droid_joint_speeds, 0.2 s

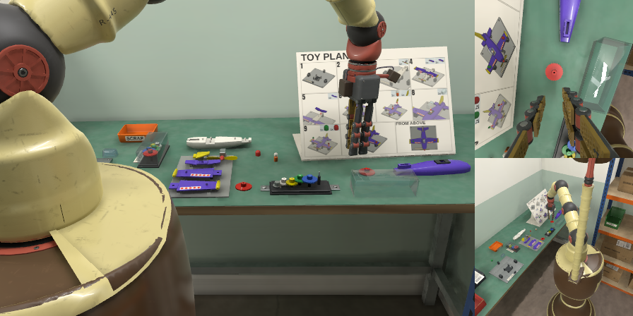R joints 48 63 -6 75 0 49 -149, 526 -559 85, -1 2 -100, -98 -19 1, 30. Torso joints 292. Camera -452 -251 525, 90 -2 -43, -4 -100 -4

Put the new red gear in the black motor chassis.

[0.05, 0.22, -0.04, -0.32, -0.03, 0.15, 0.08, 0.77, 0.000]
